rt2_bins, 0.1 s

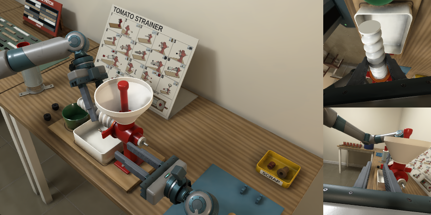R 487 -53 218, 0 100 -1, 100 0 0, 35. L 588 171 151, -24 -63 -74, 95 -1 -30, 51. Base. Camera 93 -508 888, 58 49 -65, 65 -76 2

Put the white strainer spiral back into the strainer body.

0 128 128 128 128 128 128 186 128 128 129 128 128 128 173 128 128 128
